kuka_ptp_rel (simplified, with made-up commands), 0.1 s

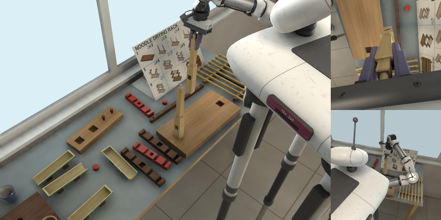R joints 59 105 -63 114 -57 100 -46, 616 48 369, -6 17 -98, 93 36 1, 22. Torso joints 681. Base. Camera -287 663 1100, 61 -32 -72, -47 -88 0

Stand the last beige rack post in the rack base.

PTP_REL {A1 4.69, A2 -0.52, A3 0.52, A4 2.58, A5 0.62, A6 -0.07, A7 -1.36}
GRIP(0.0)
